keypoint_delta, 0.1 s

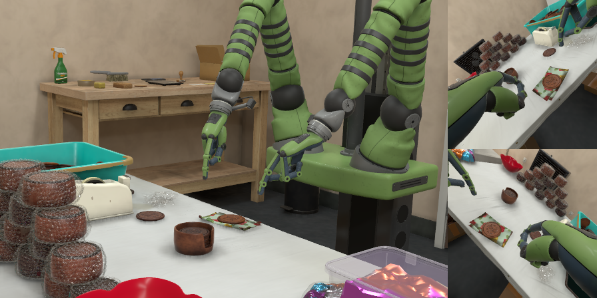R -11 386 1729, 6 99 8, -53 10 -84, 0, tips 35 91 108, 30 119 143, 5 30 68. L 181 398 1532, -5 100 -2, 92 5 40, 0, tips 35 -91 108, 30 -119 144, 6 -30 68. Camera 502, 1 19 98, 100 -3 0

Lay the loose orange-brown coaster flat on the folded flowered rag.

R498497503500499501500500500t500500500i500500500m500500500 L501495496503500500503501500t500500500i500500500m500500500
